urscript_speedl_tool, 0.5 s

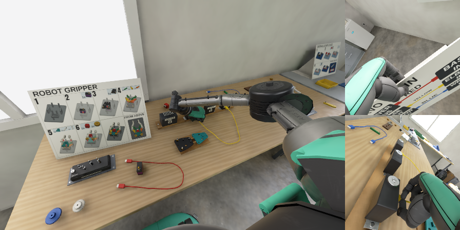R 159 507 493, 21 97 13, 95 -23 22, 0, tips 16 39 107, 19 52 108, 7 45 63, -10 42 57, -22 41 52. L -604 154 -254, 15 99 -1, 98 -15 -8, 0, tips 14 -39 124, 19 -51 125, 4 -52 124, -13 -51 122, -27 -54 109. Base. Camera 534, 2 69 72, 100 -3 0

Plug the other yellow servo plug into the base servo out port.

speedl(in_tool([-0.001, 0.000, 0.001, 0.00, 0.00, 0.00]), a=5) # right
rq_move(223) # right
set_thumb([-0.001, -0.021, 0.002]) # right
set_index([-0.004, 0.026, 0.002]) # right
set_middle([-0.001, -0.002, 0.016]) # right
set_ring([0.000, -0.003, 0.011]) # right
set_little([0.002, -0.004, 0.012]) # right
speedl(in_tool([0.000, 0.000, 0.000, 0.00, 0.00, 0.00]), a=5) # left
rq_move(255) # left
set_thumb([0.000, 0.000, 0.000]) # left
set_index([0.000, 0.000, 0.000]) # left
set_middle([0.000, 0.000, 0.000]) # left
set_ring([0.000, 0.000, 0.000]) # left
set_little([0.000, 0.000, 0.000]) # left
set_base([0.000, 0.000, 0.000])
